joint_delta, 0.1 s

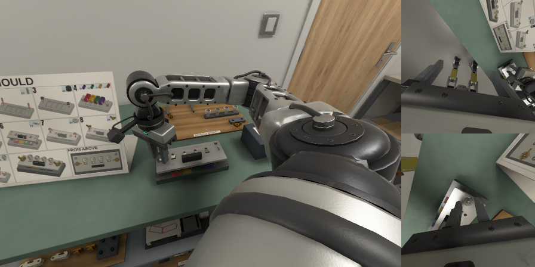R joints 68 61 -66 121 -96 100 -38, 370 -243 64, 0 0 -100, 100 10 0, 30. L joints 129 15 -102 76 -53 98 -120, 435 41 305, 0 0 -100, 0 -100 0, 110. Torso joints 383. Base. Head -53 40. Camera 91 -68 406, 46 -62 -64, -80 -60 0

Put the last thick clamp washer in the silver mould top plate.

R533498521492536535499500 B500500500
